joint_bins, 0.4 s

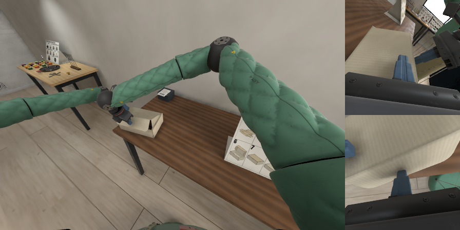R joints 102 -3 -109 100 -96 80 -49, 629 262 127, 28 -15 -95, -47 -89 0, 0. L joints 83 58 -99 88 -18 84 -83, 728 299 157, -46 -85 -27, -87 36 35, 0. Torso joints 654. Base. Head 0 41. Camera 147 8 620, 74 0 -67, 0 -100 1

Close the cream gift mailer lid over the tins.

128 128 128 128 128 128 128 0 144 103 114 111 111 141 164 99 128 128 128 128 128 128
